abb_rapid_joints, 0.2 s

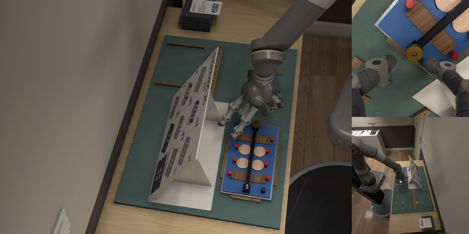R joints 14 11 40 139 -21 38 -33, 376 147 87, 1 2 -100, 51 86 2, 38, tips 0 -32 176, 30 115 165, 0 29 178, -30 117 163. Torso joints 728. Base. Camera 36 1221 1487, 32 -53 -78, -88 -47 -4
MoveAbsJ [14.2,10.8,40.4,138.5,-21.4,37.9,-33.4], vmax, fine, tool0;
g_MoveTo 37.6;
Set_thumb [0.0,-31.7,175.6];
Set_index [30.3,115.2,165.2];
Set_middle [0.0,29.2,177.7];
Set_ring [-30.3,117.4,163.4];
Set_torso [728.5];
Set_base [0.0,0.0,0.0];

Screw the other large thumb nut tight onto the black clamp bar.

MoveAbsJ [20.5,9.7,42.9,138.5,-20.9,39.7,-54.6], vmax, fine, tool0;
g_MoveTo 39.2;
Set_thumb [0.0,-32.2,175.5];
Set_index [30.3,120.1,160.2];
Set_middle [0.0,29.6,177.7];
Set_ring [-30.3,122.3,159.4];
